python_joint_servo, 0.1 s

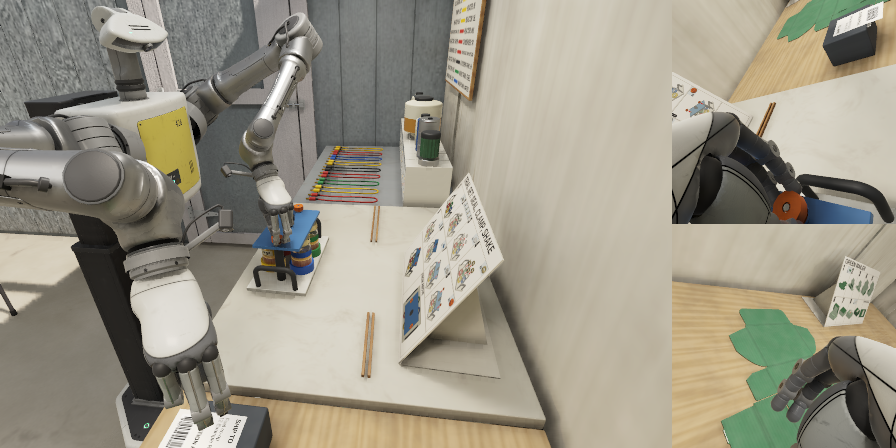R joints 116 112 -121 106 -112 69 -105, 487 -600 219, 0 0 -100, 57 -82 0, 40, tips 14 23 134, 26 79 135, 7 78 135, -11 44 71. L joints 119 28 -105 122 -125 42 -88, 416 -97 141, 1 1 -100, -65 76 0, 19, tips 16 -33 134, 27 -67 135, 6 -69 135, -11 -46 60. Torso joints 703. Base. Camera 686 -865 583, -13 88 -46, 99 14 -2
right.servo_j([2.031, 1.947, -2.113, 1.854, -1.957, 1.212, -1.835])
right.gripper.move(0.040)
right.move_thumb(0.014, 0.023, 0.134)
right.move_index(0.026, 0.079, 0.135)
right.move_middle(0.007, 0.078, 0.135)
right.move_ring(-0.011, 0.044, 0.071)
left.servo_j([2.072, 0.488, -1.828, 2.133, -2.180, 0.737, -1.529])
left.gripper.move(0.019)
left.move_thumb(0.016, -0.033, 0.134)
left.move_index(0.027, -0.067, 0.135)
left.move_middle(0.006, -0.069, 0.135)
left.move_ring(-0.011, -0.046, 0.060)
torso.move(0.703)
base.move(0.000, 0.000, 0.000)

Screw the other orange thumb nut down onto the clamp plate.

right.servo_j([2.032, 1.951, -2.113, 1.853, -1.957, 1.212, -1.839])
left.servo_j([2.195, 0.480, -2.046, 2.040, -2.140, 0.190, -1.926])
left.gripper.move(0.004)
left.move_thumb(0.020, -0.072, 0.116)
left.move_index(0.022, -0.046, 0.126)
left.move_middle(0.006, -0.048, 0.125)
left.move_ring(-0.011, -0.045, 0.061)
torso.move(0.702)
